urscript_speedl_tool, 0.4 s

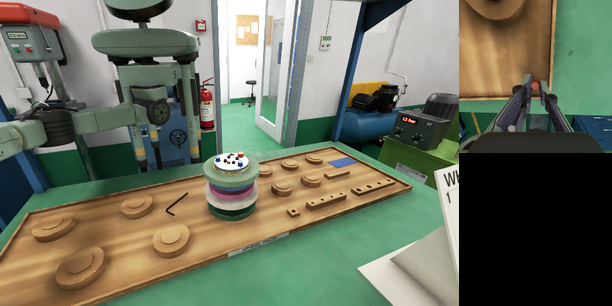R -424 380 176, 0 100 0, 34 0 -94, 14. Base. Camera 418, -1 45 89, 100 1 0

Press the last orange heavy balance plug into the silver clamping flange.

speedl(in_tool([0.000, 0.000, -0.017, 0.00, 0.00, 0.00]), a=5)
rq_move(254)
set_base([0.000, 0.000, 0.000])
